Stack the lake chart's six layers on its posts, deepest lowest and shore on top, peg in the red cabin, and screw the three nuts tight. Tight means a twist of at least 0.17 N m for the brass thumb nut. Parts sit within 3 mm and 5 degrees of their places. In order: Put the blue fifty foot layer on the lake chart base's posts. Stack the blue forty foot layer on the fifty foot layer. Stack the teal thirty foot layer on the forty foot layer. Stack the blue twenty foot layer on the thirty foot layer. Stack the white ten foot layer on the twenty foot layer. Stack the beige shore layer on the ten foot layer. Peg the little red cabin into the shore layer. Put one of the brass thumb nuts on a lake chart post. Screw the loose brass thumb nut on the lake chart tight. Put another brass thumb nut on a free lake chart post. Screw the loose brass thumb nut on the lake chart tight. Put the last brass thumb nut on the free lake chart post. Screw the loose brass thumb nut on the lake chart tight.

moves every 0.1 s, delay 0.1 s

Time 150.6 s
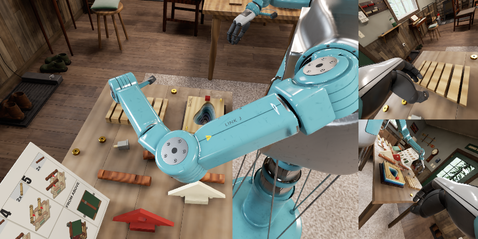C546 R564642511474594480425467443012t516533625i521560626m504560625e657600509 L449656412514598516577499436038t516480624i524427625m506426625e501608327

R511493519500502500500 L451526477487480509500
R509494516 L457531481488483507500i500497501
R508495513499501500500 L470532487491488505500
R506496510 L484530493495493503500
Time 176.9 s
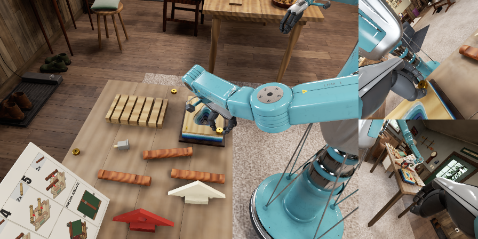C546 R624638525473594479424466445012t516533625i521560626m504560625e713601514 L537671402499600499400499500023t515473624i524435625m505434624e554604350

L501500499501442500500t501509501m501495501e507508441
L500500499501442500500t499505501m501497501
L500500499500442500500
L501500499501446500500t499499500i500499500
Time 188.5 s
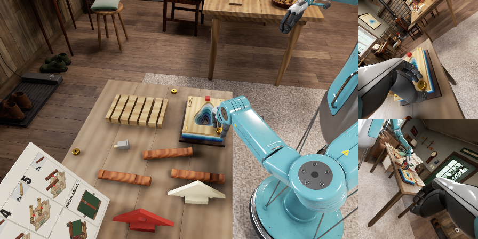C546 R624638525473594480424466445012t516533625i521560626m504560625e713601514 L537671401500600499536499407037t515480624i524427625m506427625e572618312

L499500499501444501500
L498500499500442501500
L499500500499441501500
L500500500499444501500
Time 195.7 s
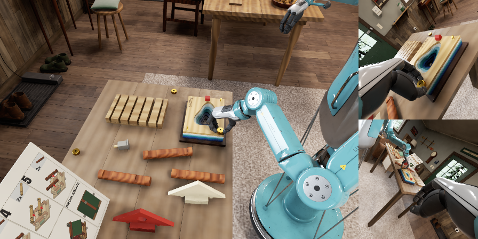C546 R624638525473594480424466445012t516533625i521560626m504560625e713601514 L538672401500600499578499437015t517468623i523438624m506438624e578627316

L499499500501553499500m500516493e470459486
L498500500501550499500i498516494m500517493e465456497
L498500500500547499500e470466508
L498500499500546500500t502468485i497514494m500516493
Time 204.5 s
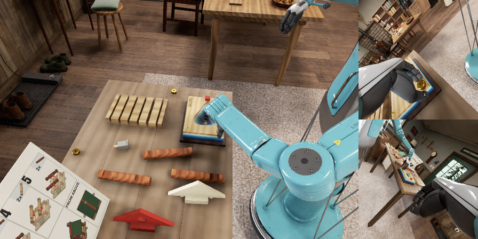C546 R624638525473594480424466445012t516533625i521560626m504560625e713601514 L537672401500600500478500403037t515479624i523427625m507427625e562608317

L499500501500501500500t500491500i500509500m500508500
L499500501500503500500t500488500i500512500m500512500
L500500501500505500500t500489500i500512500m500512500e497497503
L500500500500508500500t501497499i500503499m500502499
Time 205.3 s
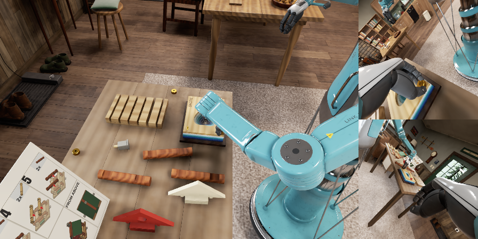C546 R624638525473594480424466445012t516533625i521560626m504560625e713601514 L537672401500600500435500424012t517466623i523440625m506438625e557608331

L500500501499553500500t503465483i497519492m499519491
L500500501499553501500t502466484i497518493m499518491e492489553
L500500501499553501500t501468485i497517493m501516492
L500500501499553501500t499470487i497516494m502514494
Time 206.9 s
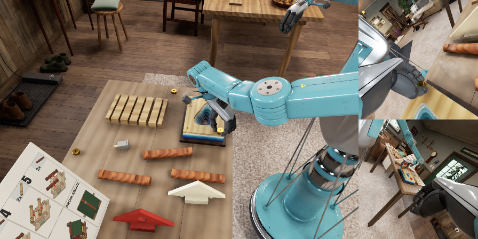C546 R624638525473594480424466445012t516533625i521560626m504560625e713601514 L537671401499600500413499549017t521469624i525438626m505436626e555602362

L500500500500472500500t499506500i500494500m500495500
L500500500500470500500t497510500i499489500m500490500
L500500500501472500500t496509500i499491500m501492500
L500500499501482500500t496506500m501496500
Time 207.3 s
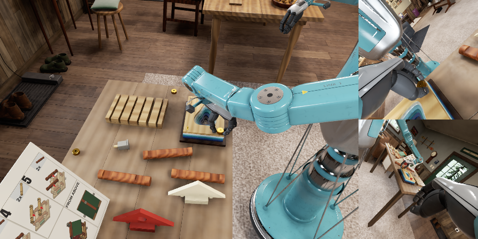C546 R624638525473594480424466445012t516533625i521560626m504560625e713601514 L537672401499600499401499510031t519476624i525430626m505429626e554605354

Lt497502500
hold
hold
L500501500500501499500t499496500i500503500m500504500
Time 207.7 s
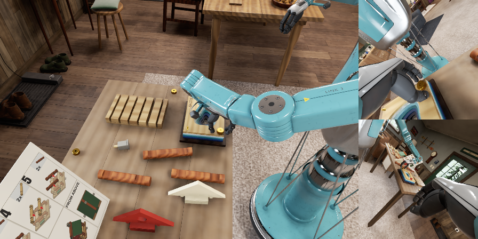C546 R624638525473594480424466445012t516533625i521560626m504560625e713601514 L537671401499600500400499500037t516479624i524427626m506427626e554605352

L500501501t499491500i500509500m500509500
Lt500488500i500513500m500513500
L500500501500501500500t500488500i500513500m500513500
Lt500490500i500506500m500500499
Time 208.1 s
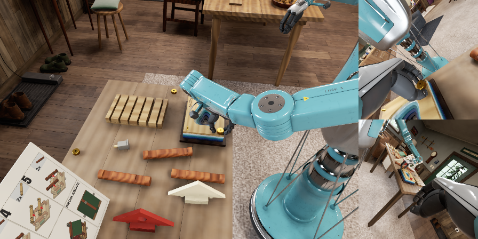C546 R624638525473594480424466445012t516533625i521560626m504560625e713601514 L537672402500600500400500500019t515470624i524436626m506436626e554605354

L500501499500502500500t500501500m500502499
L500501499500510500500t501487495i498509497m500510495
L500501500500519500500t503477490i497515495m500517494
L500500500499523500500t502483494i498510497m500513496
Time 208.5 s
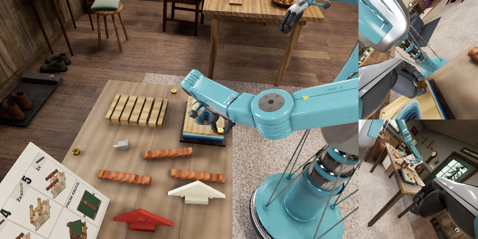C546 R624638525473594480424466445012t516533625i521560626m504560625e713601514 L537672401501600500401500511011t516466624i524442625m506438625e555605357

L499500500499522500500t500482494
L499500499500513500500t499479492i497511496m499513494
Lt497477491i497513495m499513494
L499501500500501501500
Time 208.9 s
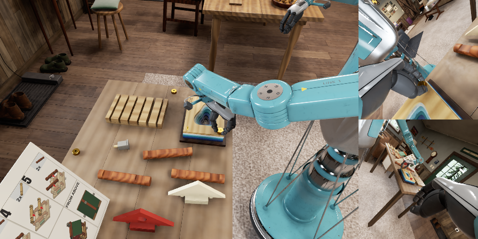C546 R624638525473594480424466445012t516533625i521560626m504560625e713601514 L537672402501600500406501535012t519467624i524441626m506440626e555604361

Lt497475490i498514494m499514493
L499500500500502500500t496475490
L498501500500509500500t496475490
L498501500500516501500i497514495
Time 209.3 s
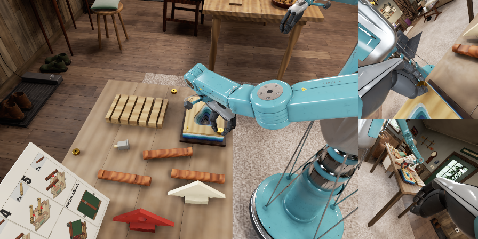C546 R624638525473594480424466445012t516533625i521560626m504560625e713601514 L537672401501600500408501538013t519468625i525440626m505439626e555604362

L498500500500513502500
Lt494474489i497515494m501515493
hold
Lt500476490m501516493
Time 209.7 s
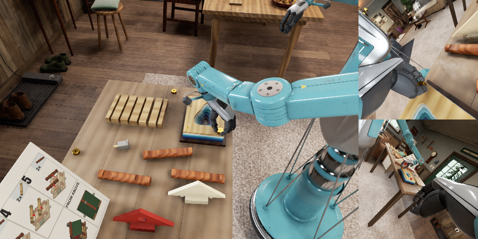C546 R624638525473594480424466445012t516533625i521560626m504560625e713601514 L537672401500600500414500551009t519465624i525443625m505439626e555603363

L500500501500501500500
L501501503500508500500t501479491i497508497
L501501503500516500500t499481492e500495508
L501501503501514499500
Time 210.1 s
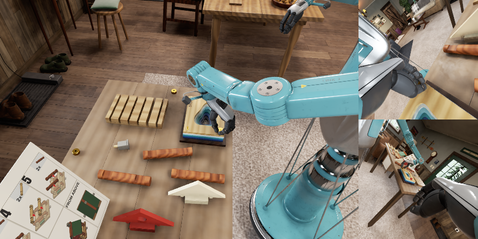C546 R624638525473594480424466445012t516533625i521560626m504560625e713601514 L536671401499600499418500558003t521460622i524446624m507438627e555602365

L502502502501506499500t497484494
Lt496486494i498508497m499516492
Lt495486495m499515493
Lt495489496i498506498m499513494
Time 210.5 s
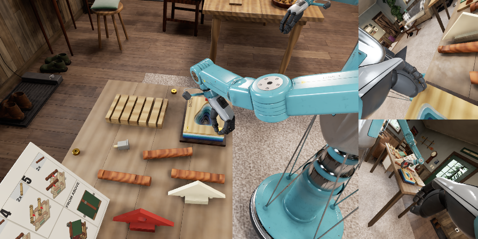C546 R624638525473594480424466445012t516533625i521560626m504560625e713601514 L537671401499600500424500565003t523460622i524445624m507438627e555601365

L502504502501495499500t498495499i499503499m500506498
L503505503501488499500t499500500i500500499m501500500
L503505503501484499500t500501500i500500499m501500500
L503504503501483499500t499500499i499499499m500500499
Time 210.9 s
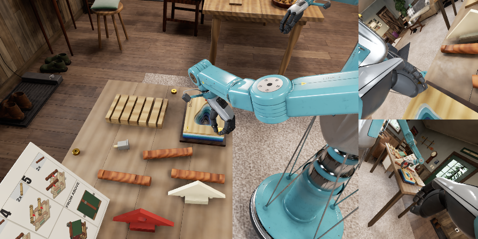C546 R624638525473594480424466445012t516533625i521560626m504560625e713601514 L537671401500600500416500554008t523463623i525444624m507436628e555602364

L503504502500478499500t498503500i499496500m500497499
L503504502501472499500t496509501i500490501m500494499
L503503503501469500500t494514501i499485501m500491498
L502503503500469500500
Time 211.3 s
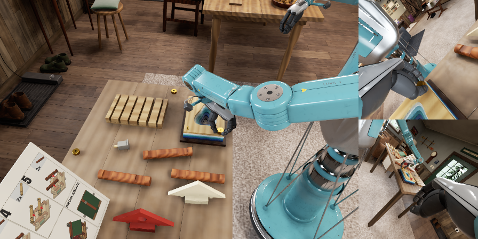C546 R624638525473594480424466445012t516533625i521560626m504560625e713601514 L537672402500600500402500519023t520471624i525435625m506430626e555605358

L500501500500479500500t496509501m500496499
L500501499501491500500t497505501
Lm500501500
hold
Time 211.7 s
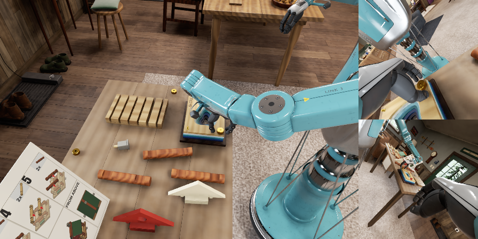C546 R624638525473594480424466445012t516533625i521560626m504560625e713601514 L537672402500600501400500500038t515480625i524427625m506426625e555606353

L500501500500500499500
Lt500499500
Lt500494500i500504500m500505500
L500501499t500488500i500510500m500510500
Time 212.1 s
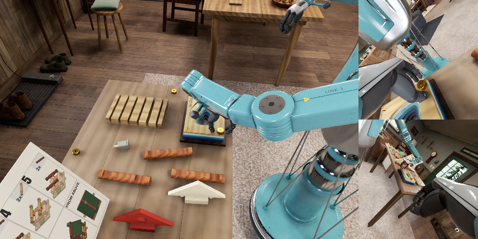C546 R624638525473594480424466445012t516533625i521560626m504560625e713601514 L537672402500600500400500500036t515479625i524428625m506428625e555606353

L499501498499501499500t500487500i500511500m500512500
Lt500487500i500512500m500512500
L500501499500501500500t500496499i500501500m500502499
L500502498500501500500t502483494i498508497m500509496
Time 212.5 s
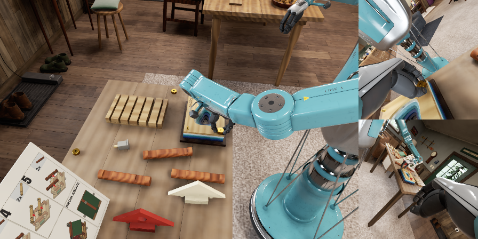C546 R624638525473594480424466445012t516533625i521560626m504560625e713601514 L537671402501600500400501501013t515467625i524439626m506438626e555605354

L499502498500504500500t504470486i497515494m499516492
L500501500500513500500t504466484i497518494m499519492
L500501500500520500500t504466483m499521490
L500501500500523500500t503470486i498513495m501518492e500493517
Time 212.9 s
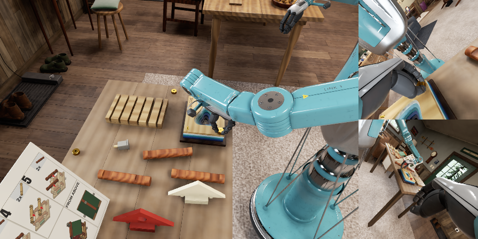C546 R624638525473594480424466445012t516533625i521560626m504560625e713601514 L537672401501600500402501518008t516464624i524443625m503439626e555605358

L500501501500520500500t503468484i497514494m502518491
L502501501500511500500t502473486
Lt500478489i496511495m502518491
Lt499480491i496510496m503516492
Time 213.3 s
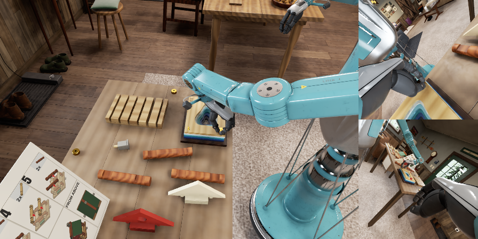C546 R624638525473594480424466445012t516533625i521560626m504560625e713601514 L536672402500600500406501535001t519458622i525444624m502439626e555603362

Lt499482492i497509496m503515493
L503502499500504500500t498484493i497508497m503514494
L504502498500513500500t498485494
L504502497500517500500t498486495i497507498m503512495
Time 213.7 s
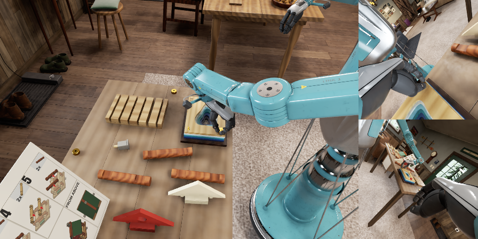C546 R624638525473594480424466445012t516533625i521560626m504560625e713601514 L537672402500600500410500543002t521459623i526443625m503440626e555603363

L503501497500511500500t496487495
Lt495488495i496508497m503509495
Lt494489496i496508497m502508496
Lt494491496i496508497m502507496
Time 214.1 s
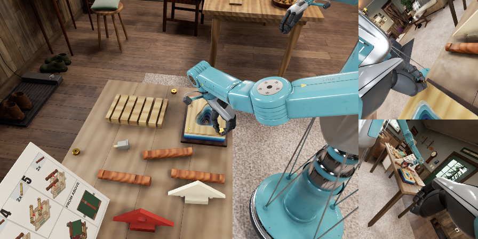C546 R624638525473594480424466445012t516533625i521560626m504560625e713601514 L538672402500600500414500551004t522460623i526440626m505442625e555603363

L500501497499503500500t495490496
L499501497499511500500t495489496
L498501496499517500500t496487495i497509497m501507497
L498501496500512500500t496484494i496511496m501508496
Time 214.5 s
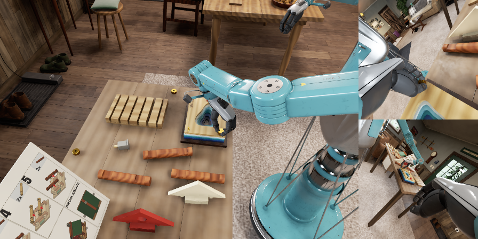C546 R624638525473594480424466445012t516533625i521560626m504560625e713601514 L537672401500600499422500563005t521461623i526439626m505443625e555602364

hold
hold
hold
L501500497500494500500t495489496i496510497m501505497
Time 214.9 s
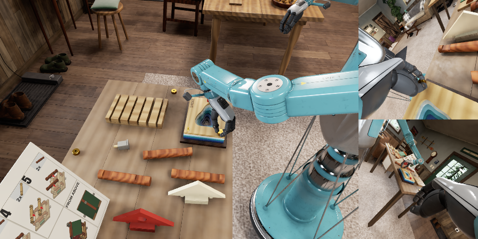C546 R624638525473594480424466445012t516533625i521560626m504560625e713601514 L537672401500600499424500565004t523460623i526438626m505443625e555602364

L502500496501487499500t496497499i498505499m501501499
L502500497501484499500t498502500i499500500m500498500
L501500498501482499500t497503500i499498500m500496500
L500500499501477500500t498502500i500497500
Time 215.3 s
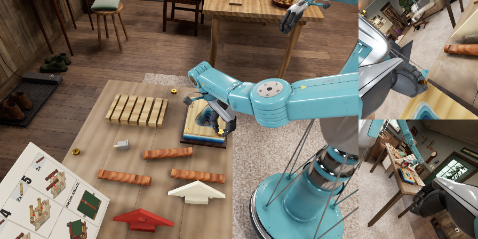C546 R624638525473594480424466445012t516533625i521560626m504560625e713601514 L538672400500600500410500543011t520466624i525438626m505441625e555603361

L500500499500471500500t499502500i500496500m500495501
L500500499500469500500t498507500i500493500m500492501e498502479
L500500500500471500500t497513500i499490500m501488501
L500500501500481500500t496513500i499492500m501490500
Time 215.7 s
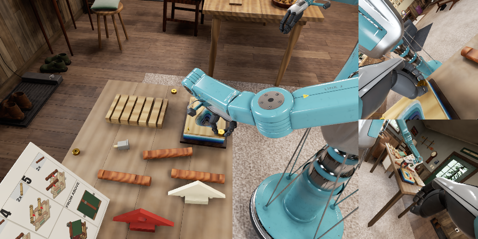C546 R624638525473594480424466445012t516533625i521560626m504560625e713601514 L538672400500600500400500506025t518472624i525431626m505433626e554605353

Lt497508500
hold
Lt499500500
Lt499495500i500504500m500503500
Lt500489500i500510500m500509500
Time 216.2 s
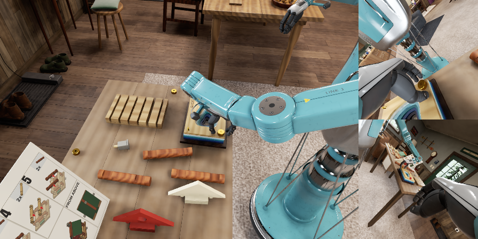C546 R624638525473594480424466445012t516533625i521560626m504560625e713601514 L538672400500600500400500499038t515480624i524427626m506427625e554605351

L500499501501501500500t500488500i500514500m500512500
Lt500489500i500514500m500512500
Lt500491500i500507499m500506500
L500500500500501500500t500502500i499502499m500505500
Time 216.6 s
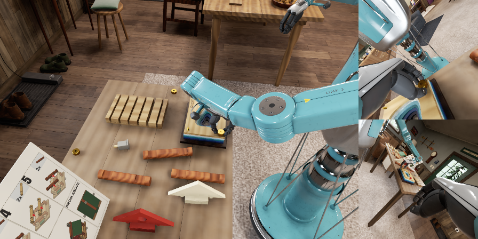C546 R624638525473594480424466445012t516533625i521560626m504560625e713601514 L538671400500600501400500500017t515470625i525437627m506439626e554605351

L500501500500503500500t501485495i497512496m500506497
L500501500500510500500t503473489i496518494m499512494
L499500500500518500500t504466485i496521492m499513492
L499500500500523500500t503470488i497519493m499511494
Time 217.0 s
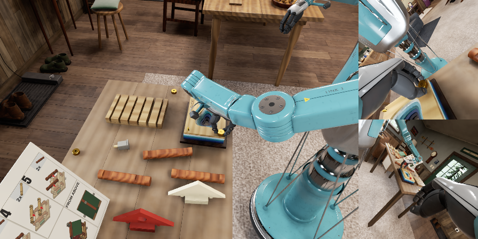C546 R624638525473594480424466445012t516533625i521560626m504560625e713601514 L538672400500600501401500511014t516469625i524437627m506442625e554605355

L500500500500522500500t502467485i496523491m500513493
L500500500499514501500m500512494
L499500499t500471487i496521492
Lt500473488m499511495
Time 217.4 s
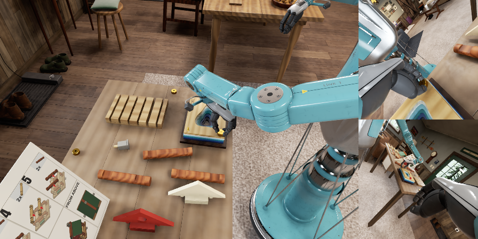C546 R624638525473594480424466445012t516533625i521560626m504560625e713601514 L538671401500600501407500536009t519465624i523439626m506444624e555604359

L499500498500500500500t499474488i498520492m499510495
Lt498475489i497519493m499508496
L500500499500501500500t499478491i496517494m500507497
L500500499500509501500t499479492
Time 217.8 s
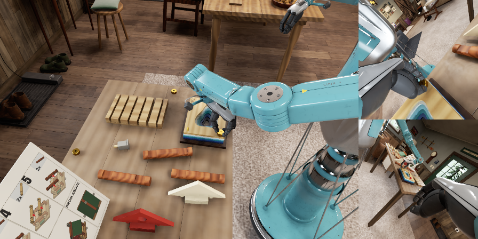C546 R624638525473594480424466445012t516533625i521560626m504560625e713601514 L538671401501600501407500536009t518466624i526439626m505444624e555604359

L499501499500517501500m501506497
L499501499499513500500t498481492i496516494
Lt497482493m501505497
Lt502481493m500507497
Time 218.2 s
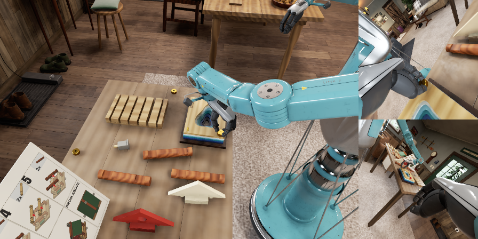C546 R624638525473594480424466445012t516533625i521560626m504560625e713601514 L538671401501600500414501551006t514463623i525440626m506446623e555603362

Lt506483494i496516494
Lt505485495i497514495m499505498
L499500498500495501500t502492498i499507498m500502499
L499501497500488502500t500499500i500500499m500499500
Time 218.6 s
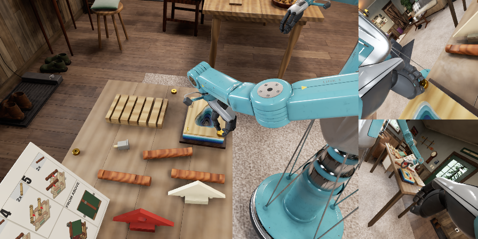C546 R624638525473594480424466445012t516533625i521560626m504560625e713601514 L538671401501600500414501551005t512464623i525440626m506447623e555604361

L499501497500484501500t501500500i499499500m501498500
L498501497500483500500t501500499i499499500m500498500e498499489
L499501497500476500500t502501499i499499500m500497500
L499501497500467500500t503502499i499498499m500496500
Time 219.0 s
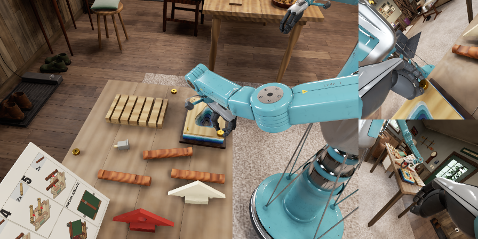C546 R624638525473594480424466445012t516533625i521560626m504560625e713601514 L538671400499600500404499530011t509466623i526436627m506444623e554604356

L499501497500472500500t505510501i500491499m501487501
Lt508515501i499488498m501482501
Lt508515501i499492499m500482501
Lt503506501m500492501
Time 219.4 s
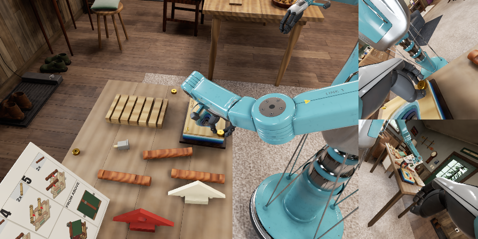C546 R624638525473594480424466445012t516533625i521560626m504560625e713601514 L537672399499600500400499500034t514478624i525427625m507430624e554605350

Lt500500501i500501501m500500501
hold
Lt499494500i500503500
L501499501t499490500i500508500m500506500
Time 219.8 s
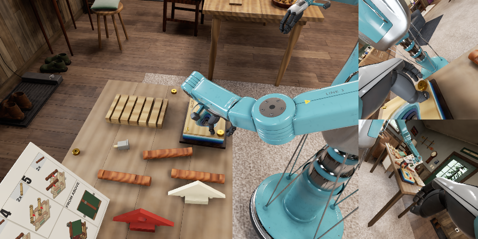C546 R624638525473594480424466445012t516533625i521560626m504560625e713601514 L537672400499600500400499500039t516481625i524427626m507426625e554605350

L501499502500500499500t499487500i500513500m500511500
Lt500488500i500512500m500512500
Lt500495500i500507500m500512500
L501500500500501500500t500502499i499502499m500506500
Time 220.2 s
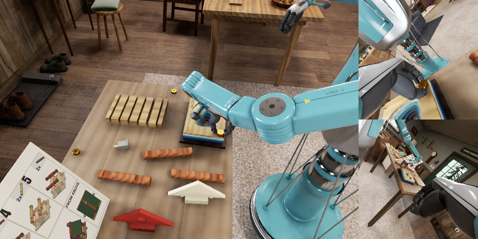C546 R624638525473594480424466445012t516533625i521560626m504560625e713601514 L538671400500600500400500500018t515471625i525438626m507438625e554605351

L501501500500504500500m500505500
L500501500500512500500t501485496i498508498m499503498
L499500501500519500500t503469490i498514496m499509495
L499500500500523500500t505458481i497520492m499514491
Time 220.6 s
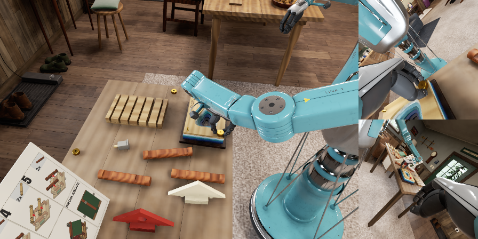C546 R624638525473594480424466445012t516533625i521560626m504560625e713601514 L538672400500600500401500512016t515471624i524439626m506442625e554605355

L500500500500521500500t504459480i496523490m499515491
Lt502464482m499514492
L500500499500503500500t502465484i496520492
Lt502467484m499512493
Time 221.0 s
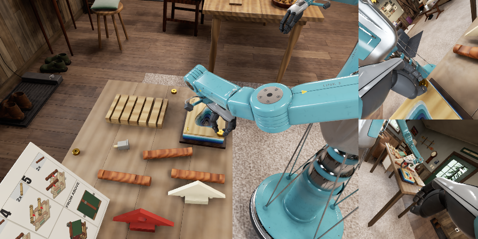C546 R624638525473594480424466445012t516533625i521560626m504560625e713601514 L538672400501600501406500534010t518467624i522439626m507443624e555604359

Lt501468485i499519493m499511494
L500500498499503501500t500471487i499518493m499510495
L500500497499513501500t499473489i499516494m499509496
L500499496499518501500t499474489i499516494m499508496
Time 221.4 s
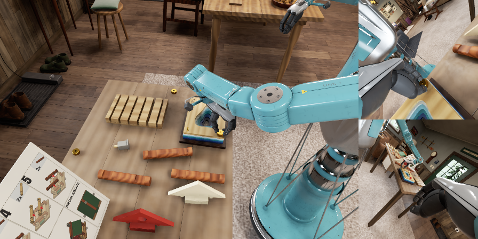C546 R624638525473594480424466445012t516533625i521560626m504560625e713601514 L538672400500600500409500542011t519467624i523439626m507444624e555604360

L500499497499512501500t498475490i499516494m499507497
Lt496475490i499516494m499505497
Lt496476491i498515495m499504498
Lm499503499
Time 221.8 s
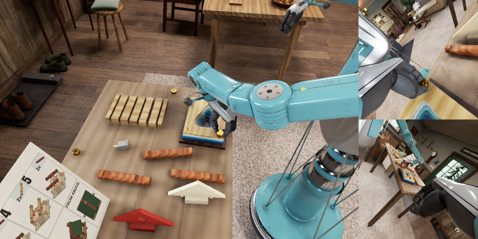C546 R624638525473594480424466445012t516533625i521560626m504560625e713601514 L538671400500600500414500551012t520468625i524437627m506446623e555604361

L500500500500500500500t496476491m500502499
Lt495476491
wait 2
L500500500500500500500
hold
